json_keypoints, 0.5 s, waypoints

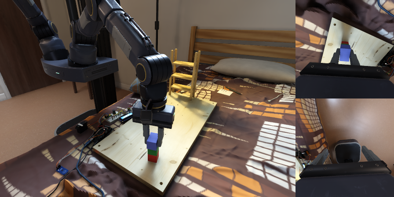R 445 23 304, 0 0 -100, 0 -100 0, 110. L 270 761 95, 0 0 -100, 29 -96 0, 30. Camera 578 958 425, -73 -51 -45, -57 82 -1
{"right": {"points": [445.0, 22.8, 423.5, 444.8, 87.6, 303.4, 444.7, -42.4, 303.7]}, "left": {"points": [270.5, 761.3, 215.5, 277.4, 737.4, 95.5, 262.8, 784.9, 95.4]}}

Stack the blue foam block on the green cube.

{"right": {"points": [444.8, 22.7, 423.5, 444.7, 87.5, 303.5, 444.7, -42.5, 303.6]}, "left": {"points": [270.2, 761.1, 214.6, 280.2, 727.6, 94.6, 259.8, 794.2, 94.6]}}
